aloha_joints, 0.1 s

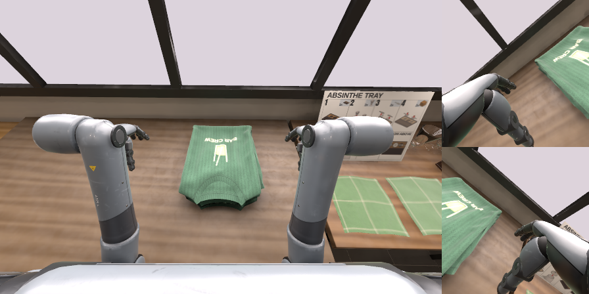R joints 3 -4 -5 144 -7 -110 0, 430 -242 204, 0 0 -100, 100 -1 0, 96, tips 16 -13 122, 29 106 123, 6 107 125, -18 107 121. L joints 3 3 1 144 3 -109 2, 434 270 206, 0 0 -100, -100 0 0, 96, tips 17 13 122, 29 -106 123, 6 -107 125, -18 -107 121. Torso joints 674. Base. Head 0 52. Camera 125 0 622, 62 0 -79, 0 -100 0
[0.049, 0.052, 0.018, 2.510, 0.049, -1.909, 0.039, 1.00, 0.017, 0.013, 0.122, 0.029, -0.106, 0.123, 0.006, -0.107, 0.125, -0.018, -0.107, 0.121, 0.045, -0.072, -0.080, 2.508, -0.122, -1.911, 0.002, 1.00, 0.016, -0.013, 0.122, 0.029, 0.106, 0.123, 0.006, 0.107, 0.125, -0.018, 0.107, 0.121, 0.674, 0.000, 0.000, 0.000, 0.001, 0.908]

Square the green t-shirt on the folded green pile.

done
